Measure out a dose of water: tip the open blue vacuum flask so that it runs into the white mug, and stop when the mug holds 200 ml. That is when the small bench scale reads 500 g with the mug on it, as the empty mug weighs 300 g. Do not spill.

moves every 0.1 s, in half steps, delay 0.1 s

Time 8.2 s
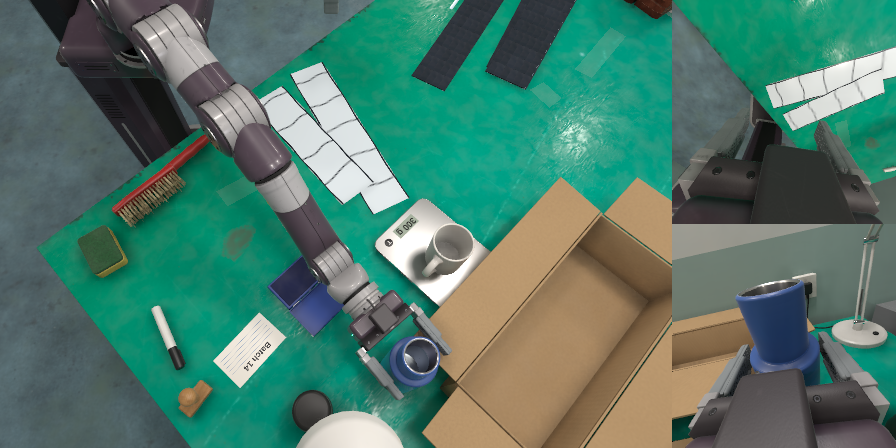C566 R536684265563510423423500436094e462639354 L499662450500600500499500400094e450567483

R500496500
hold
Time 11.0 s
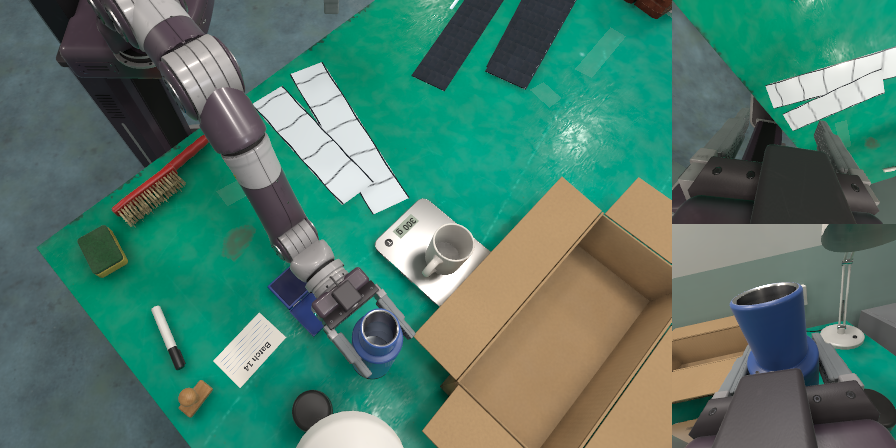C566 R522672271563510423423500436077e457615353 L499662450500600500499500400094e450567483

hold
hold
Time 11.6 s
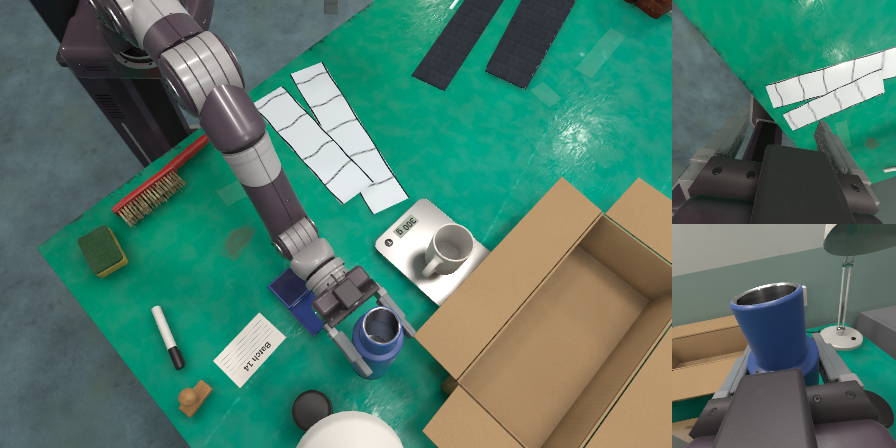C566 R522671272563510423423496437077e457614354 L499662449500600500499500400094e450567483

R520498541480502522500
R524500548480502525500
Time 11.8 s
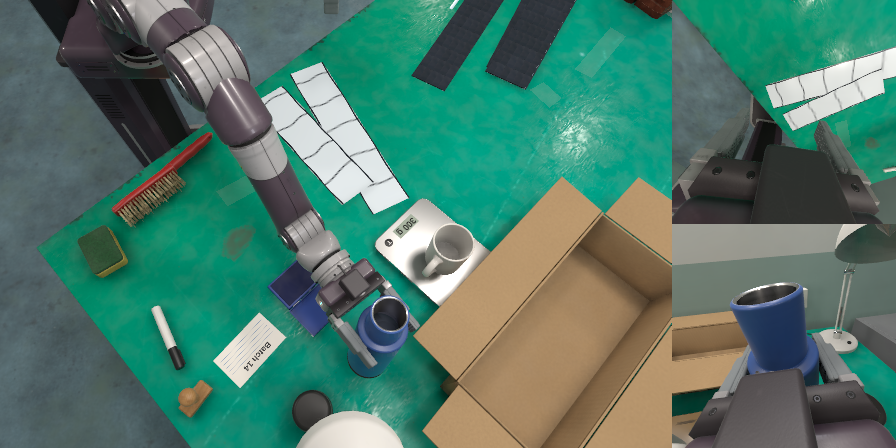C566 R524671275561510422423486438077e459613356 L499662450500600500499500400094e450567483

R528502551480502525500
R528504551480502525500
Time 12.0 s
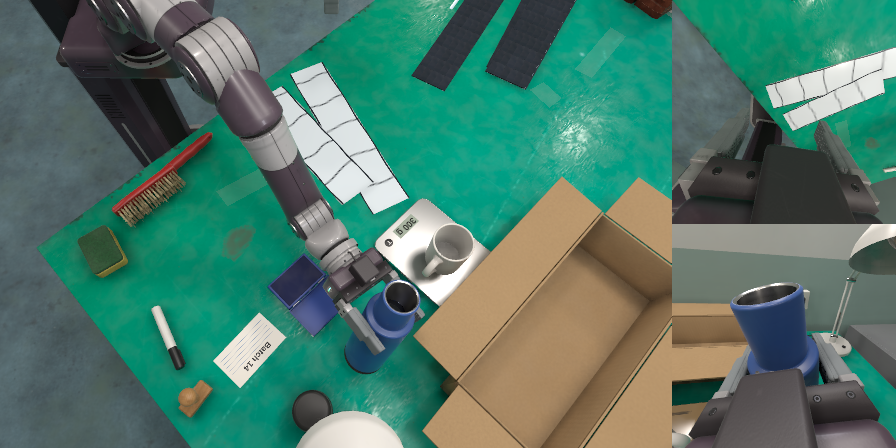C566 R527672280559510420424474440077e461612358 L499662450500600500499500400094e450567483

R526506552479502523500
R526510554480502525500
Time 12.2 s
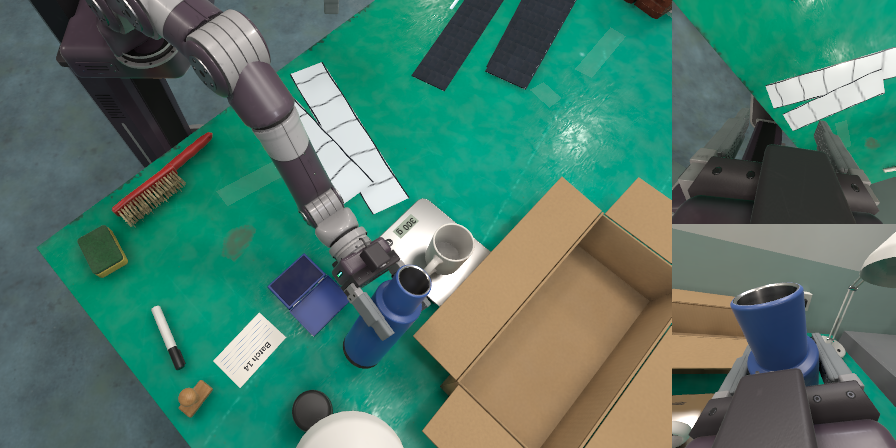C566 R530673285558510419427462443077e465612362 L499662450500600500499500400094e450567483

R526514556480502525500
R525514553480502525500
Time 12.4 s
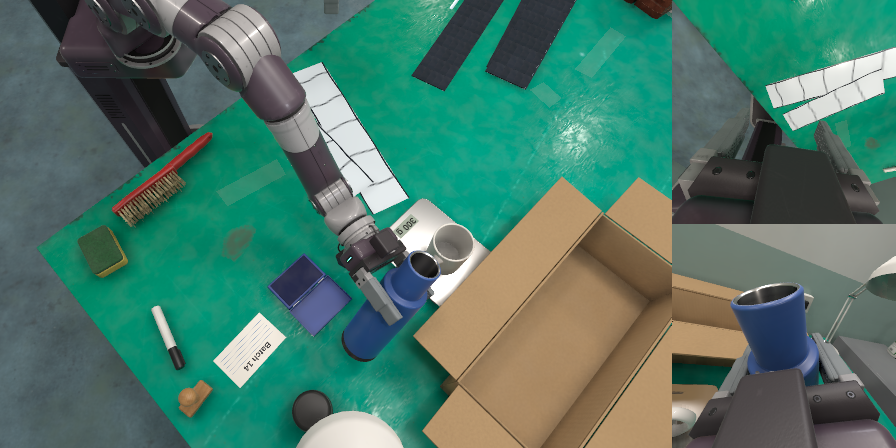C566 R532675291556509417430451448077e468613365 L499662450500600500499500400094e450567483

R522514547479500528500
R521512543479500528500
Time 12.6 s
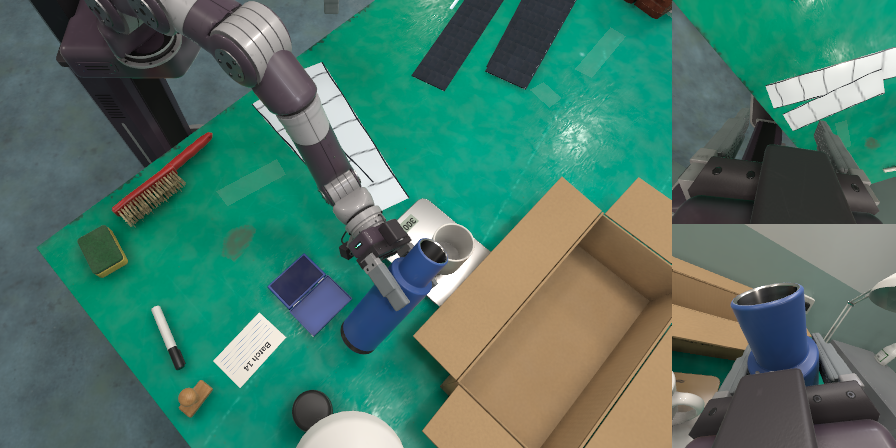C566 R535677296554508416435441452077e471615368 L499662450500600500499500400094e450567483

R520514539481502527500
R517516534480502525500
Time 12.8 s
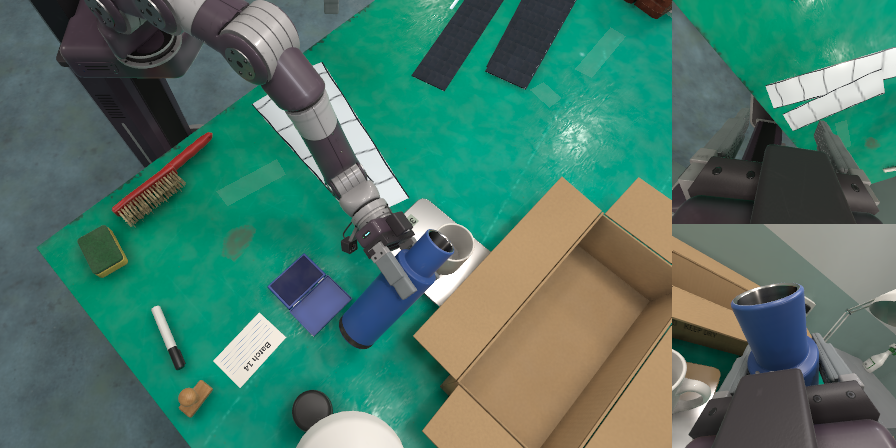C566 R537679300553507415442431458077e474617371 L499662450500600500499500400094e450567483

R514518533479500528500
R510516526481500524500
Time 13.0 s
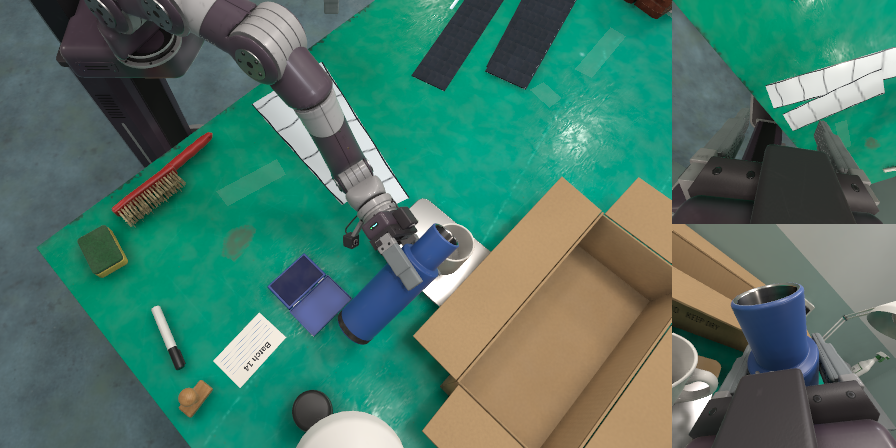C566 R539682303551506414448423463077e476620374 L499662450500600500499500400094e450567483

R506512519484500520500
R502508512488498516500
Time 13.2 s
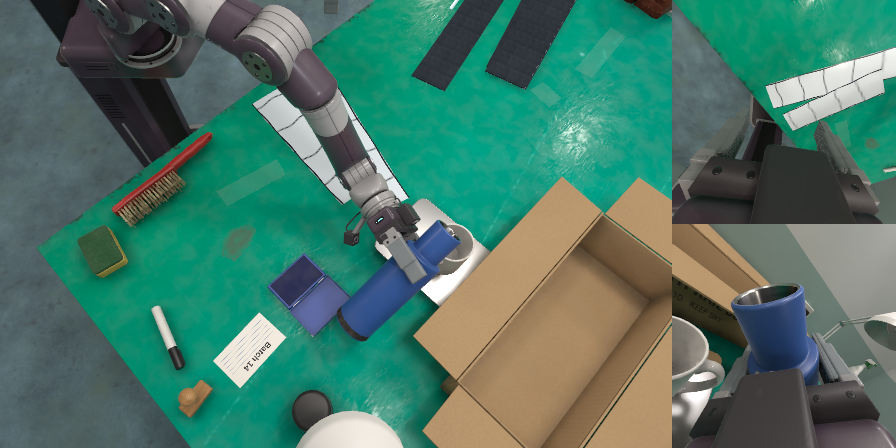C566 R541684306551505414455417468077e478623375 L499662450500600500499500400094e450567483

R501500506491500512500
R498498505
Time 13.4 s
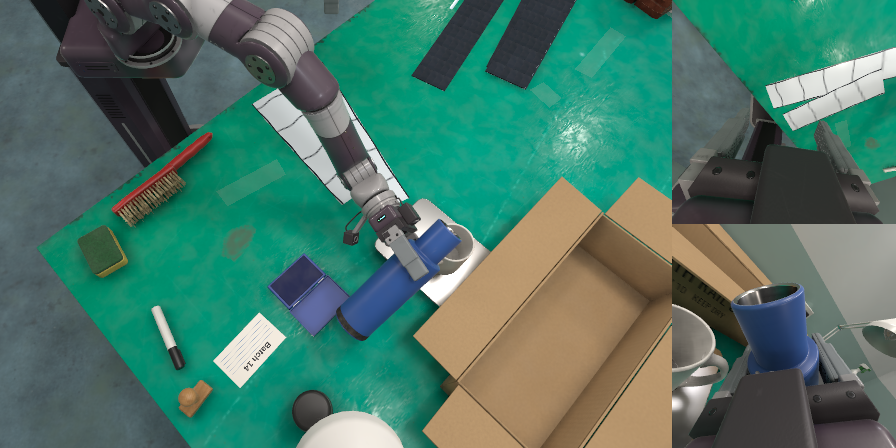C566 R541685306551505414459413471077e478625376 L499662450500600500499500400094e450567483

R498494505497500504500
hold
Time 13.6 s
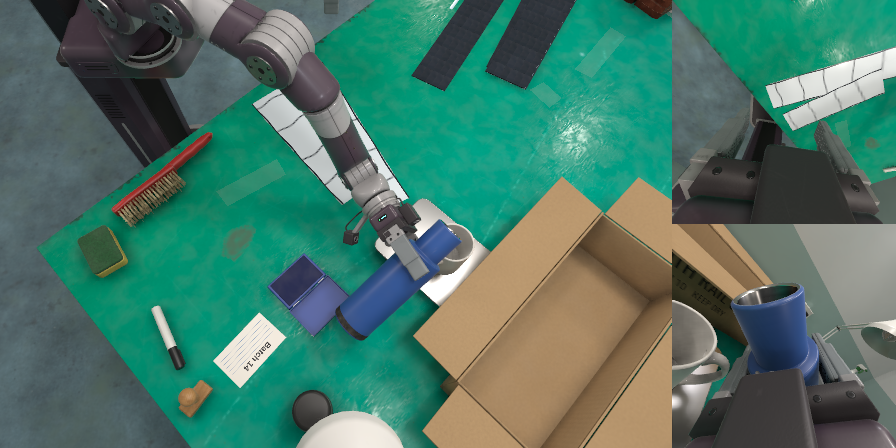C566 R541686307550505414460413472077e479625376 L499662450500600500499500400094e450567483

hold
R496494502
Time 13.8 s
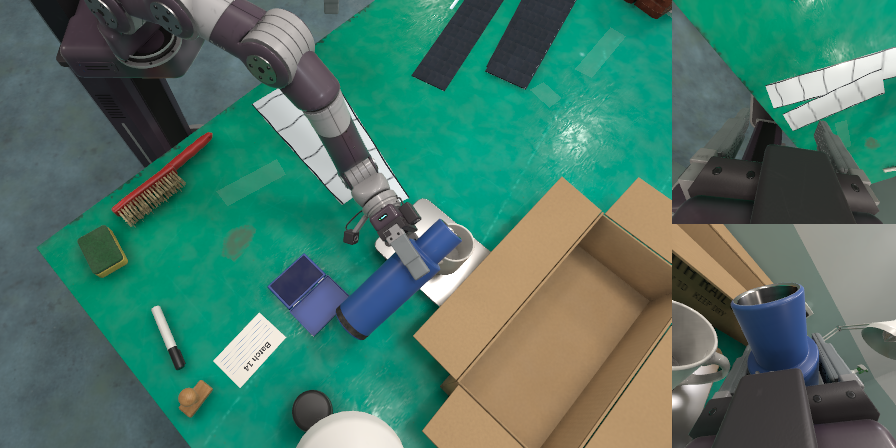C566 R541686307551505414460413472077e479625376 L499662450500600500499500400094e450567483

hold
R496492502495500507500
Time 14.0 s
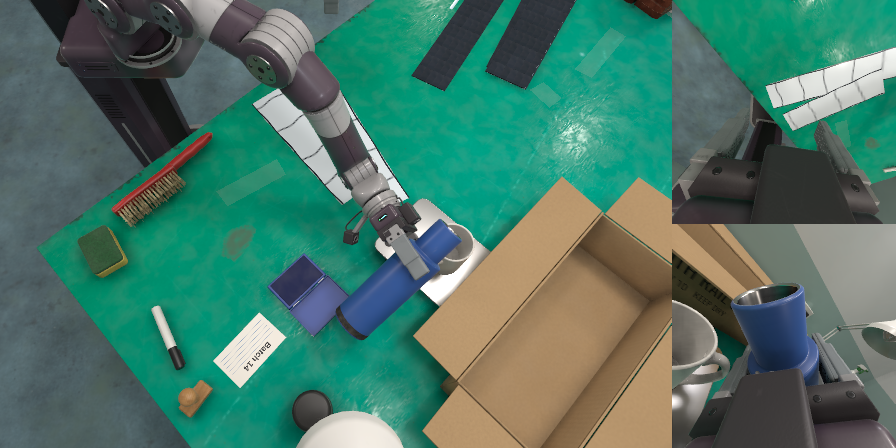C566 R541686307551505414460413472077e479625376 L499662450500600500499500400094e450567483

R496492502491500512500
R496490502488500516500
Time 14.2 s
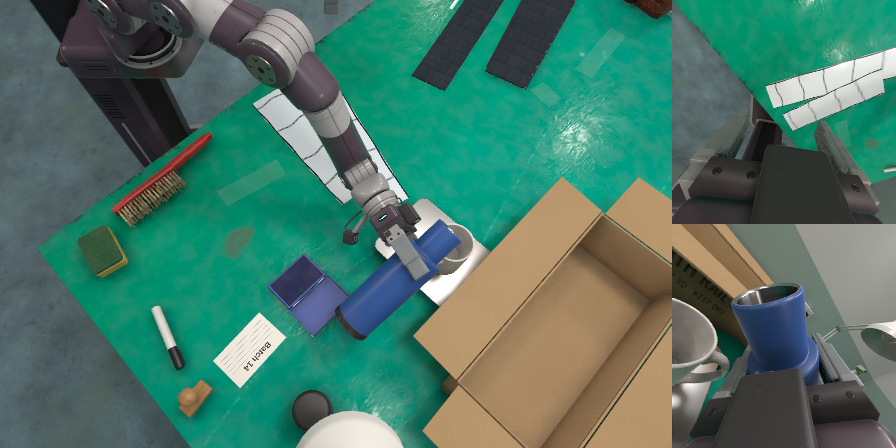C566 R541686307550505414462411473077e479625376 L499662450500600500499500400094e450567483

R496492502486500519500
R496490502486500519500
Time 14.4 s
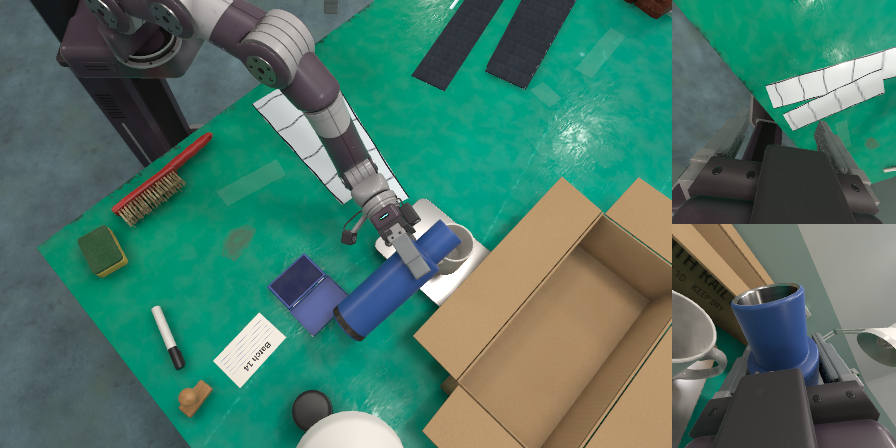C566 R541685306550504414467408477077e479625376 L499662450500600500499500400094e450567483

R497492504488500516500
R497490504491500512500
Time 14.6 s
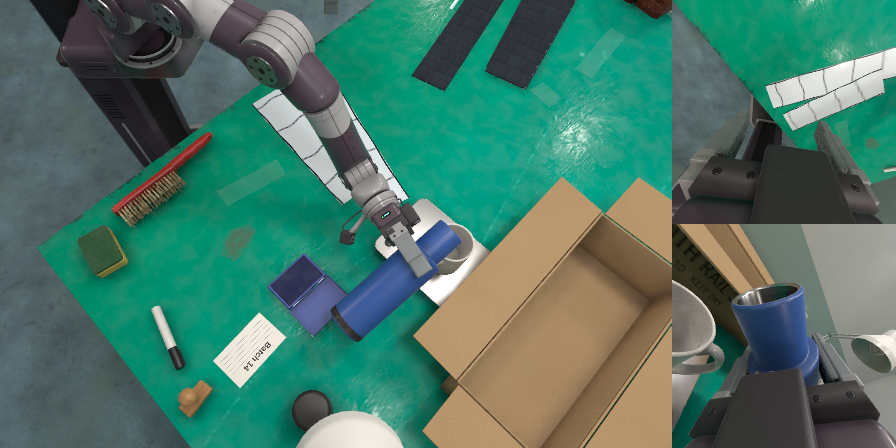C566 R541685306550503413473406481077e479626376 L499662450500600500499500400094e450567483

R497490504491500509500
R497492504493500508500
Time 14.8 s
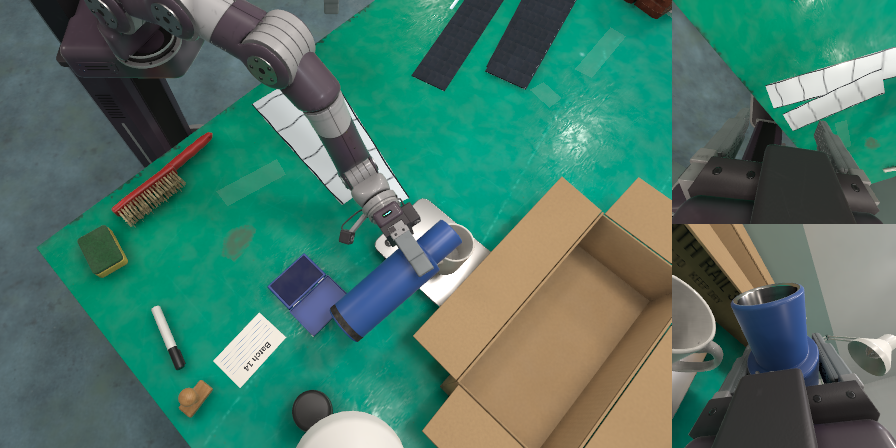C566 R541685306550503413476404483077e479626376 L499662450500600500499500400094e450567483

R499494503493500508500
R497492504493500508500
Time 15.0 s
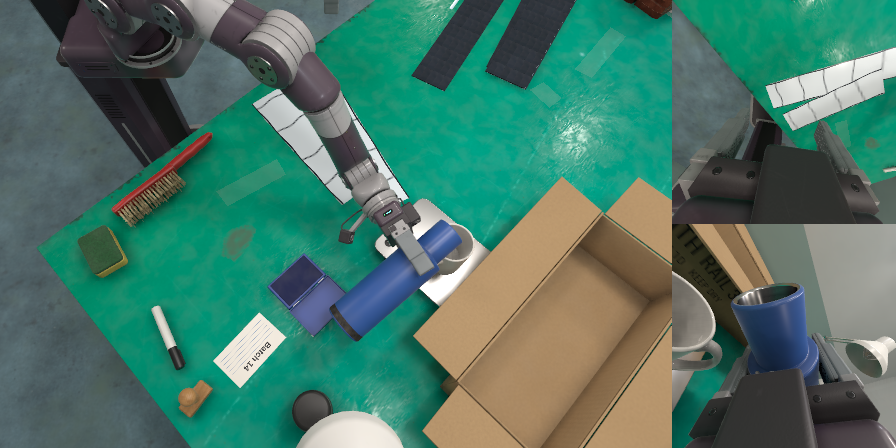C566 R541685307550503413478404485077e479626376 L499662450500600500499500400094e450567483

R497492504495500507500
hold
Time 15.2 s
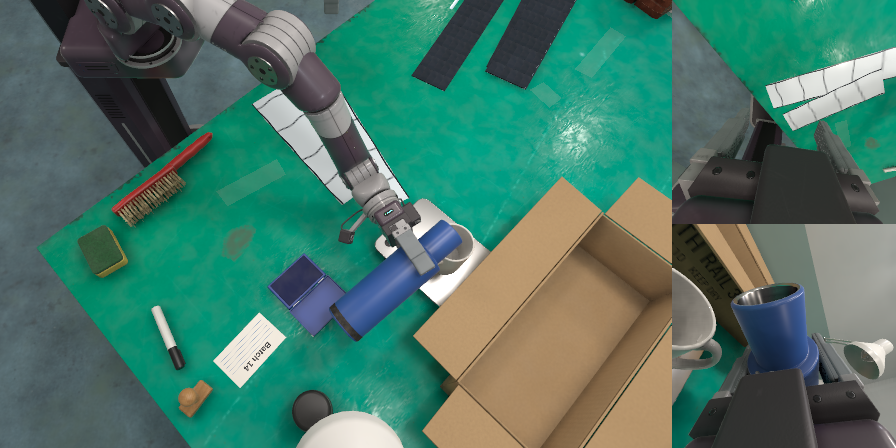C566 R541685307550502413480403486077e479626376 L499662450500600500499500400094e450567483

R496492502496500505500
R496492502494500506500
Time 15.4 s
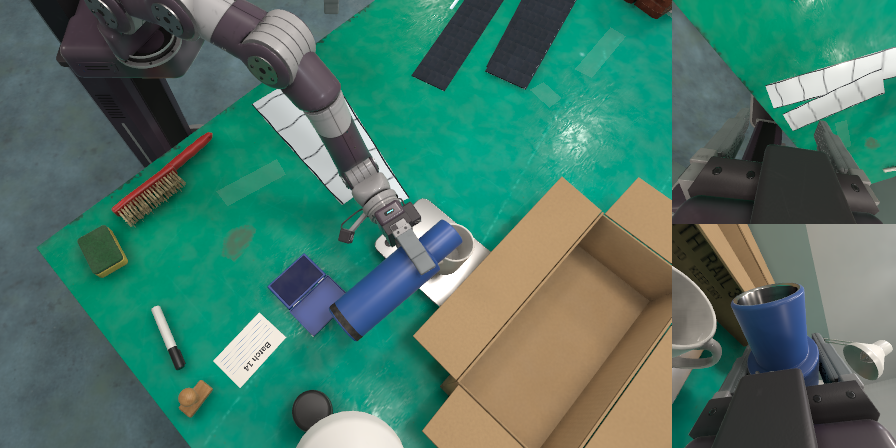C566 R541685307550502413481403486077e479626377 L499662450500600500499500400094e450567483

hold
R499494503496500505500
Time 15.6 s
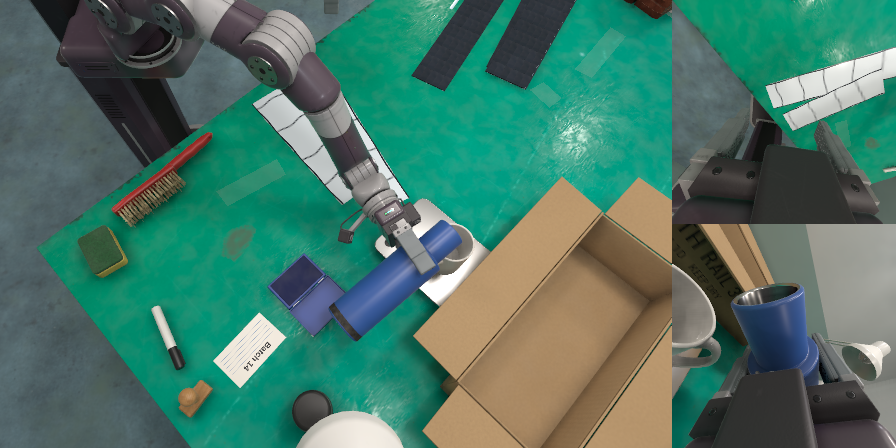C566 R541685307550502413482402488077e479626376 L499662450500600500499500400094e450567483

R497492504
R496492502496500505500
